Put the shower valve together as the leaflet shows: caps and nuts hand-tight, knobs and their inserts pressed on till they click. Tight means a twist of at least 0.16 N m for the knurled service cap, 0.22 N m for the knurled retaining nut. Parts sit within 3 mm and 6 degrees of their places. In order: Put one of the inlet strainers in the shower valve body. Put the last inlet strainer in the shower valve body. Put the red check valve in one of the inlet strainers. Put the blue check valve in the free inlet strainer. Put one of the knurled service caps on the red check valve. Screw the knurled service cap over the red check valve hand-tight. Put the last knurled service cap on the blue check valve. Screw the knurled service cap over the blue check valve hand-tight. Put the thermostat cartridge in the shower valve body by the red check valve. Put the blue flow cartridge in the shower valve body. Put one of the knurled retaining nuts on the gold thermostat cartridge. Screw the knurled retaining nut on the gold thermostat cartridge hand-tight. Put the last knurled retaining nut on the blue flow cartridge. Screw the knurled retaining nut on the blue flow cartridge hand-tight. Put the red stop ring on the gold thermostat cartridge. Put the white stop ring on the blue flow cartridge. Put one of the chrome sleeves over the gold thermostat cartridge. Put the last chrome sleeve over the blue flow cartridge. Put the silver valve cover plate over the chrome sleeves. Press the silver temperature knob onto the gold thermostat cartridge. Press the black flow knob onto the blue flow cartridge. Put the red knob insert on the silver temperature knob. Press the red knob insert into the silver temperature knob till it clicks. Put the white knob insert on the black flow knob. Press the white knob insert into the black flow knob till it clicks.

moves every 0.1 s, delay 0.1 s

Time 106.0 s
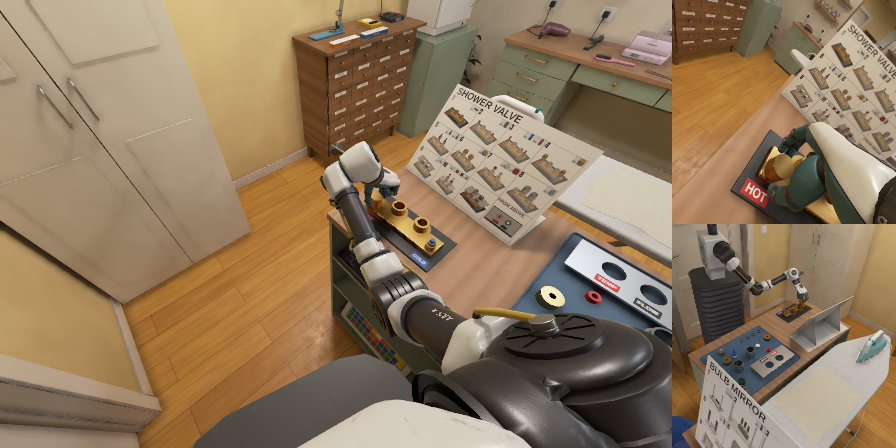C550 R531642394500600500557500582046t515516624i524577626m506577625r490539565l478539559e534619299 E475550

R500498499500443500500
R499498499500443501500
R499498499500443501500
R499498499500444501500
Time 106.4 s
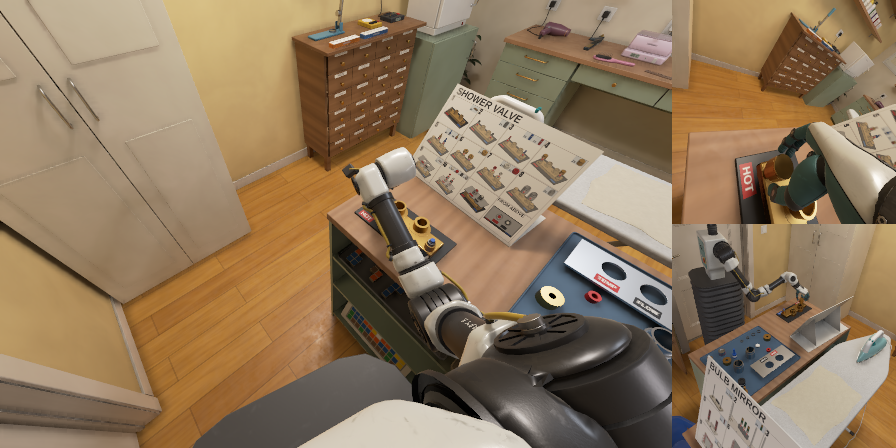C550 R531642394501600500483500599046t515517624i524577626m506577625r490540566l479539559e554619297 E475550

R500498499500444501500
R500498499500444501500
R500497500500445501500
R500497500499445501500
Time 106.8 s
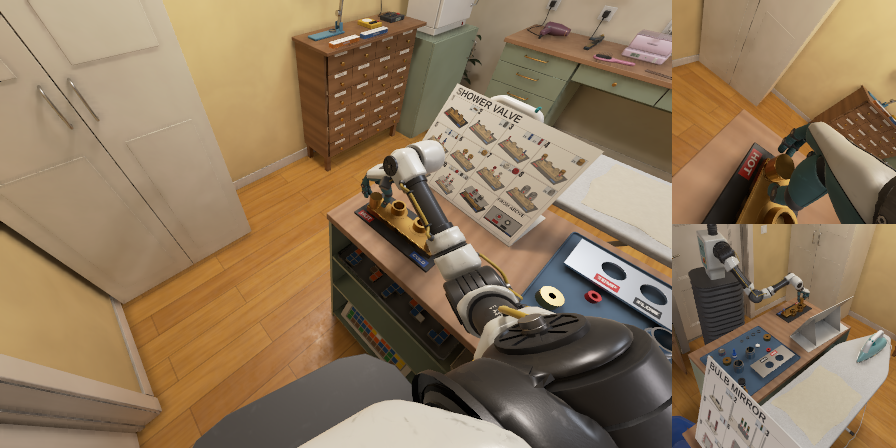C550 R530643394502600501420501560046t515517624i524577626m506577625r490540566l479539559e564610305 E475550

R500497500499446501500
R499496499499456501500t500512500i500487500m500488500
R498496499500476501500
R499497498500491501500t500512500i500487500m500488500
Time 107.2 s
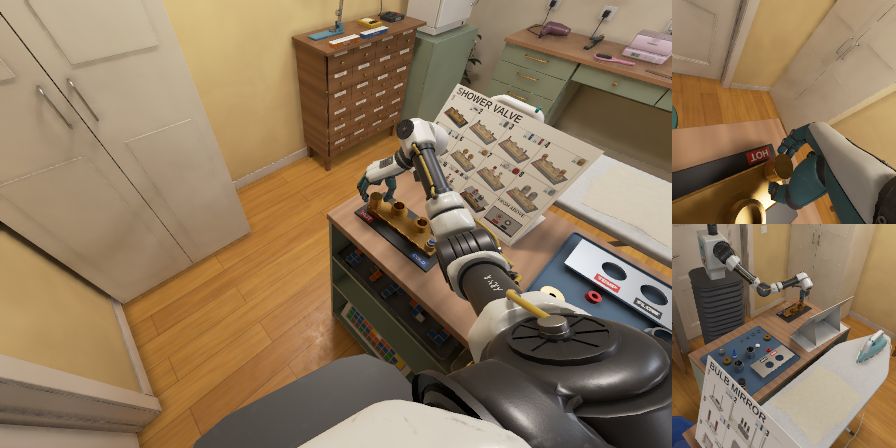C550 R531642394500600500400500507031t515523625i524569626m506569626r490540566l479539559e558601316 E475550

Rt500498500i500498500m500498500
R500498498500499500500t501512497i499493498m500495498r500500499
Rt502524492i498487495m499490495r500500497l500500498
R500498498500510499500t504533488i498483494m499486493l501500497
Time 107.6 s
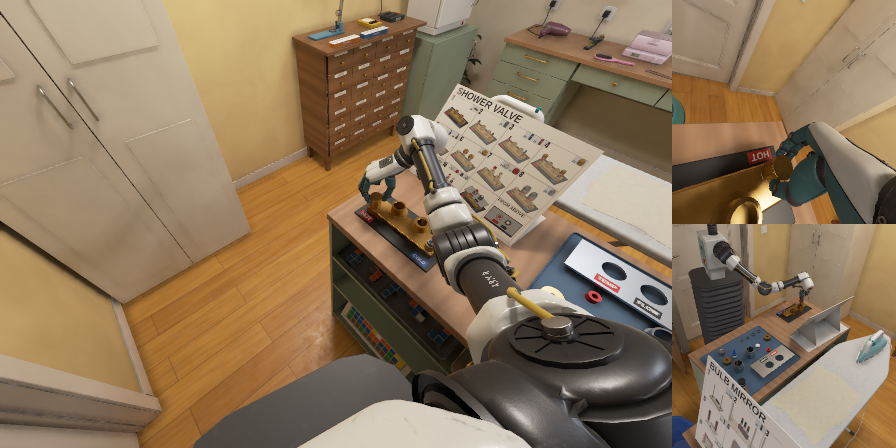C550 R531642394500600501400500505028t515524625i524567626m506567625r490540565l478539559e557600317 E475550

R500498498500529500500i498483494r500500497
R500498498500545500500t504532489i497482495m500486495r500500497l501501498
R500497498500552500500i497482494r500500497l500500498
R499498498500554500500m500485494r500500497l500500498
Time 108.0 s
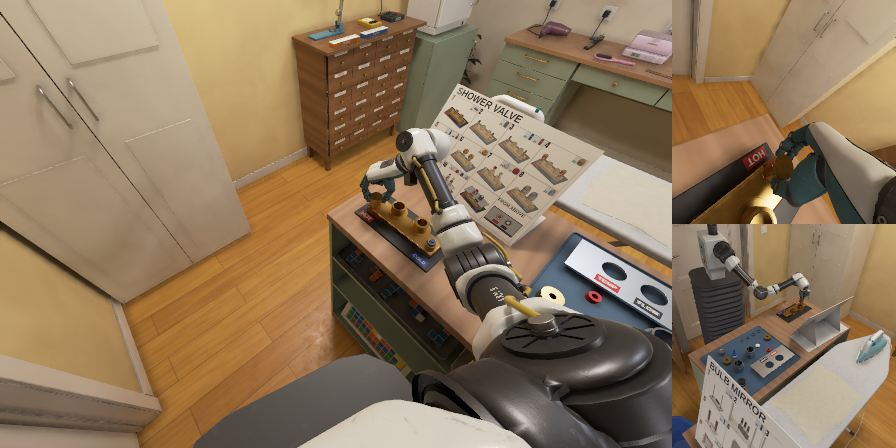C550 R531642394500600500415501553027t514525624i524567626m506568625r490540561l479540555e565609306 E475550

R499498499501554500500t505530489r500500497l500500498
R499498499501555500500t505529490i497483494l500501498
R499498499500558500500
R499498499500559500500t506528491m499486495r499501498l500501498
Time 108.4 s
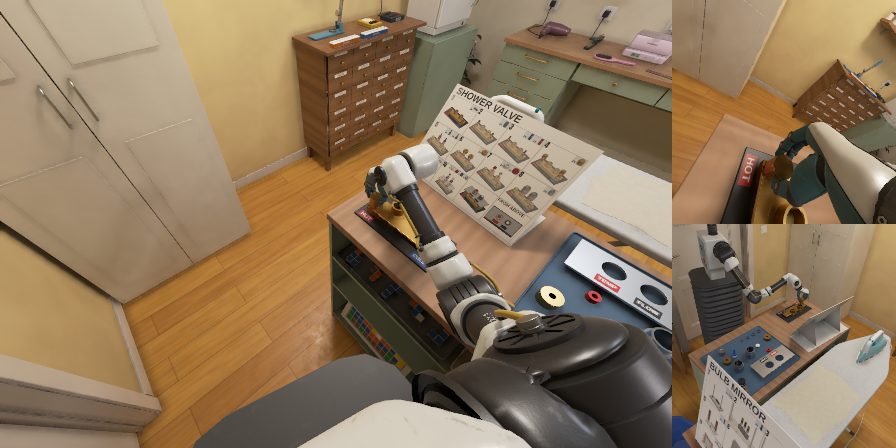C550 R531642394499600500474500596027t513525624i525566626m506567625r491540558l479541553e557618297 E475550

R499498499500560499500
R499498498500559499500
R499498498500559499500i496484495r500502499l500501499
R499498498499559499500
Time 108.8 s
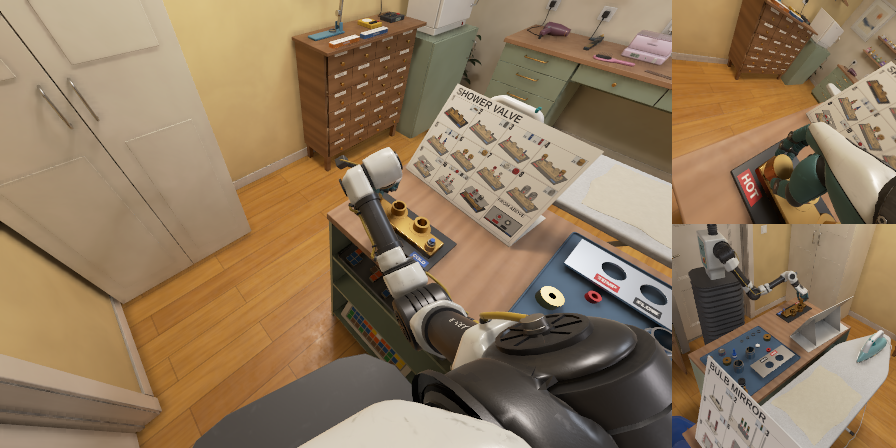C550 R531642394499600501551500586027t514525624i525566626m505567625r490541556l478541551e537620298 E475550

R498498498499555499500
R498498498499549499500
R499498497499544499500
R499498496499538499500
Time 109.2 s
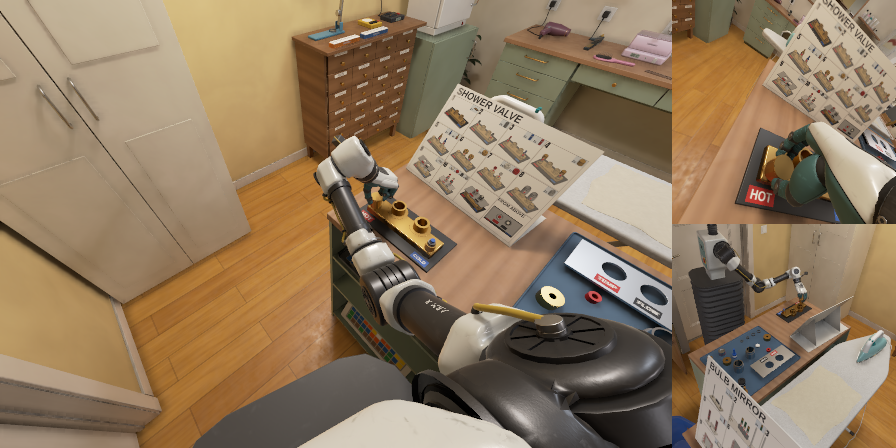C550 R531642394499600501596500529026t511525624i524566626m505567625r490542556l478542551e524611307 E475550

R499498496499531499500t509528491r500501500
R499498496499524500500t510527491
R499498495499515500500t511527491
hold
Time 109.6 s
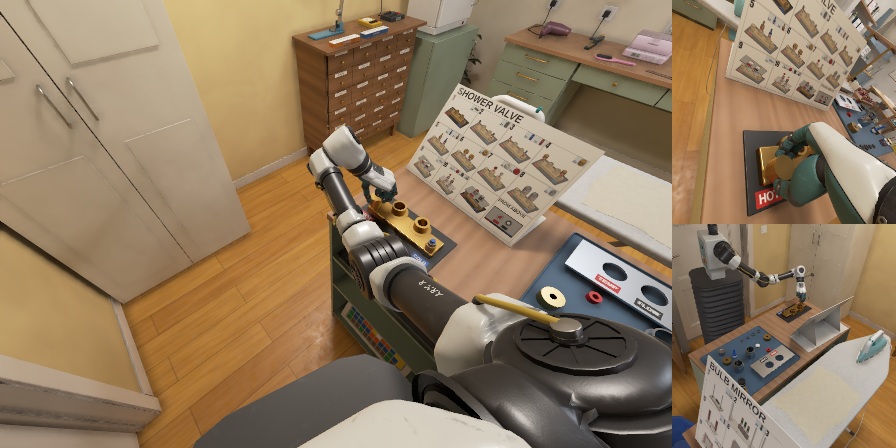C551 R531642394500600502600500502026t509525624i525565626m506568625r490543556l478542551e521604313 E475550

Rt514527491
hold
Rt515526492
R498498496t508513497i498492498m500493497
Rt499500500i499500500m500499500
R498498497499500500500t500498500i500502500m500502500
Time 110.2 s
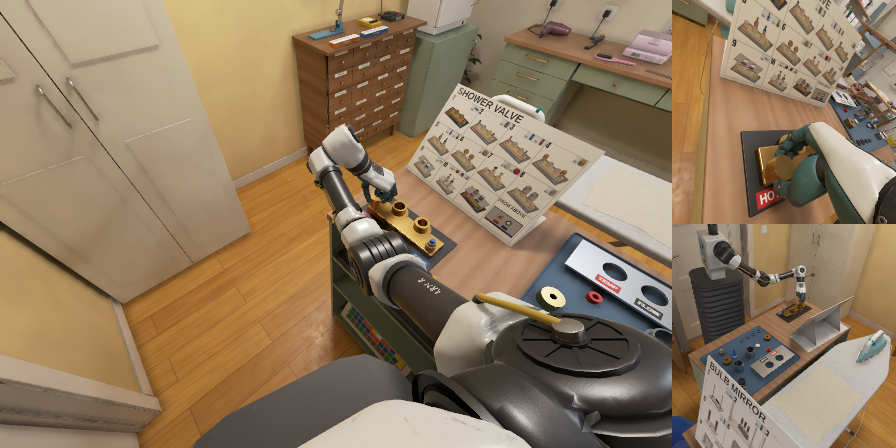C551 R531642394500600501600500502027t508525624i525566626m506569626r490543556l478542551e520603313 E475550

Rt500496500i500504500m500504500
R498498498499499500500t502491500i500510500m500510500r500499502l500499501
R499498499t504492500i499511499r500500504l501498505
R499498499500498500500t506513501i498498500m500487500r500497510l501497509
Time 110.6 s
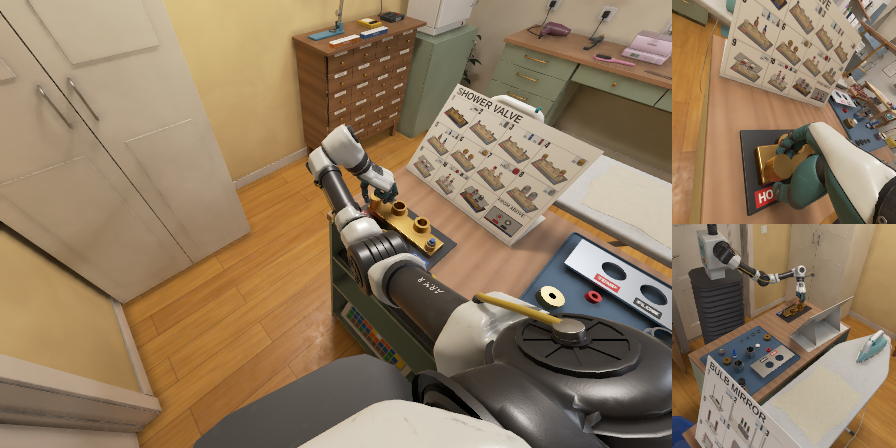C550 R531642394500600501600500502044t510517624i525576626m506577626r490542558l478541552e520603314 E475550

R500499499t505514500i498498499m500487499l501498507
Rt503514500i499500500m500486499
R500498499500499501500t502507498i500497499m500495497r500500501
Rt503519494i499490498m500489495r500501498l500500498
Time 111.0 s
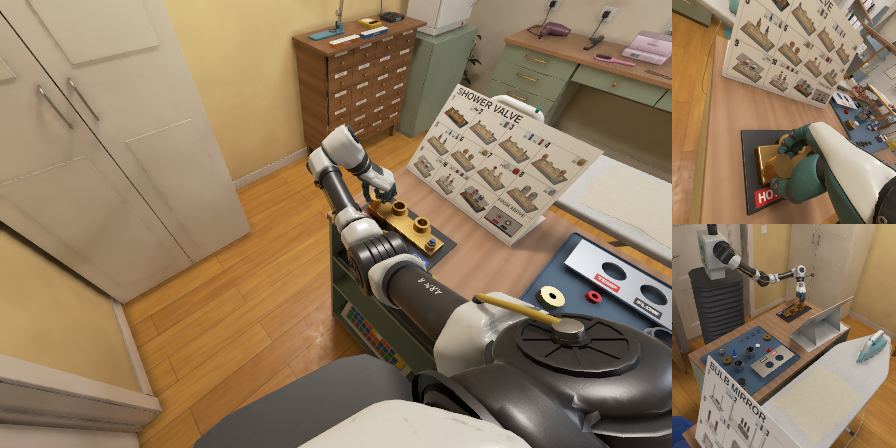C550 R531642394500600500600500504032t513525625i524574625m506569627r490540566l479539559e520604314 E475550

R499498499500498500500t504531489i499483497m499484493r500500497
R499498499500505499500t504534487i498485497m499482493r500500497l501500497
R499498498500517500500r500500497l501501497
R500498498500525500500t504530489i499488497m500483494r500500497
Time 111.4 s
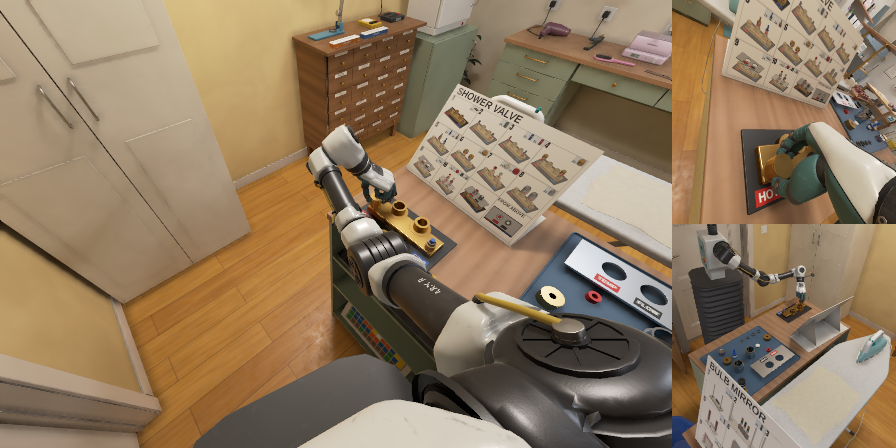C550 R531643394500600500600500496027t511527624i523569625m506569626r490540562l479539556e519601316 E475550

R500498497500526500500t507531488i499488496m500482492r500500497l500500498
R499498496500523500500t510533487i498488496m499481492r500500497l500500498
R499498496500520500500t513533488m498480492l500500498
R499497497500514500500t514532488m498480492r500501497l500501498
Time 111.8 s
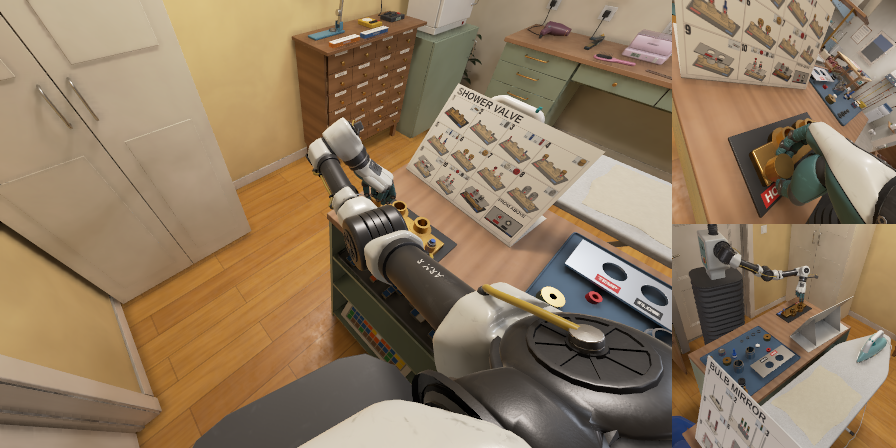C550 R531643394501600501594500466025t506528623i525568625m507569626r490540559l479540553e517591322 E475550

R499497497500508501500
Rt517531488i497487496l500501498
Rt518531488r499501499
hold
